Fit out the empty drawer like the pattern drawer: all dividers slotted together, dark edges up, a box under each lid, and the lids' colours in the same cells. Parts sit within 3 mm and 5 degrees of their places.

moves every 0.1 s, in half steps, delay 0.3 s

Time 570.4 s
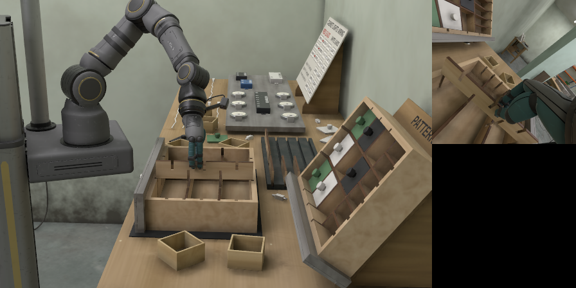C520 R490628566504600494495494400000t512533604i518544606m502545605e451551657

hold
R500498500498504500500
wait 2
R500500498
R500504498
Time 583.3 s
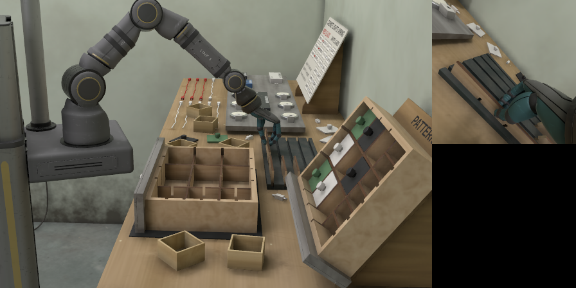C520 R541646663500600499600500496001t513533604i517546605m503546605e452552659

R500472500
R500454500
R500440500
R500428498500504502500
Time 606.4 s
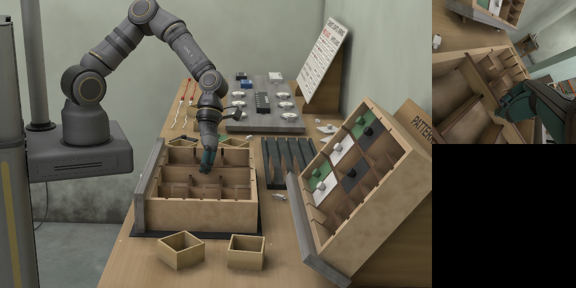C520 R495638585482598504504504400000t513533604i517545604m503544604e453553660

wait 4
R500502502
hold
R500504502t504538475m502485491
hold
hold
R500502502
R500504500
hold
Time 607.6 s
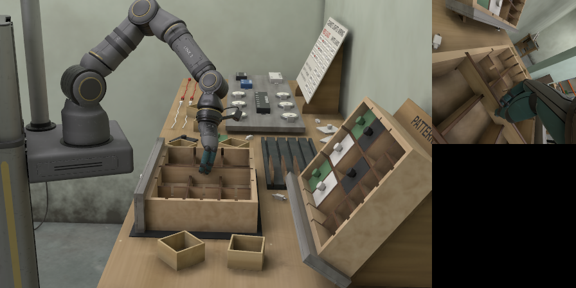C520 R495639585481598503504504400000t512533604i517545604m502544604e453553660

R500506500
hold
R500510502
R500500500
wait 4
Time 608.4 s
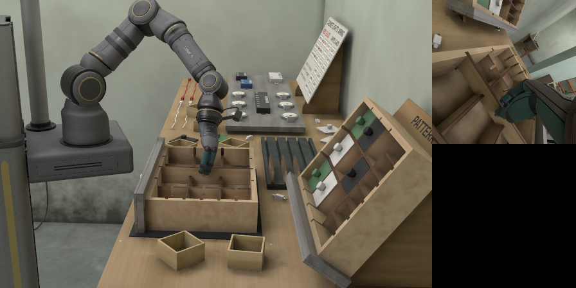C520 R495639585482598504504504400000t512533604i517545604m502544604e453553660

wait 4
R502502500
hold
hold
hold
R500504502
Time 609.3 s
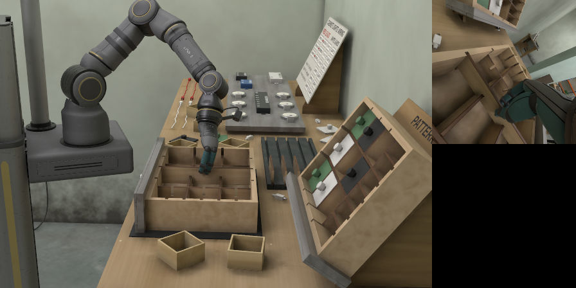C520 R495639585481598504504504400000t512533604i517545604m502544604e453553660

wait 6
R500506502
hold
R500508502
R500510500
R502500500
hold
hold
hold
hold
hold
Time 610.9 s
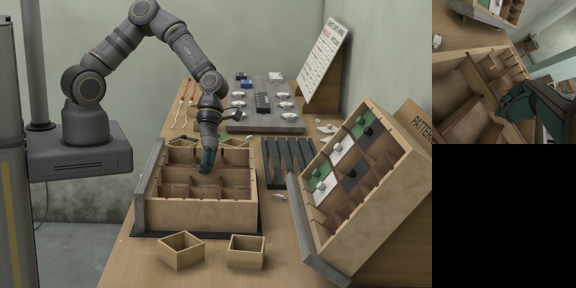C520 R495639585481598504504504400000t512533604i517545604m502544604e453554660

R500498502
R500496502
R500494502
R500492500
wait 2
R500500500
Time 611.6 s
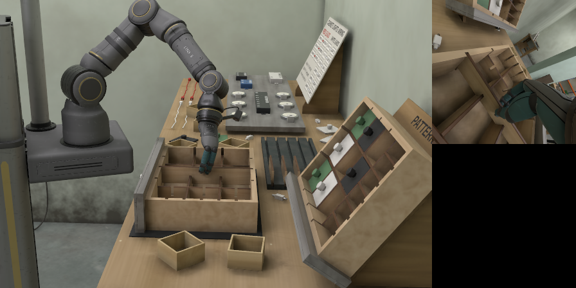C520 R495638585481598504504504400000t512533604i517545604m502545604e453553660

R500502500
R500504500
hold
hold
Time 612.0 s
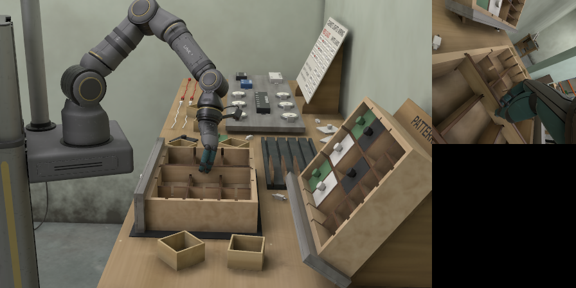C520 R495638585481598504504504400000t512533604i517545604m502544604e452553660

hold
hold
hold
hold
R502500502
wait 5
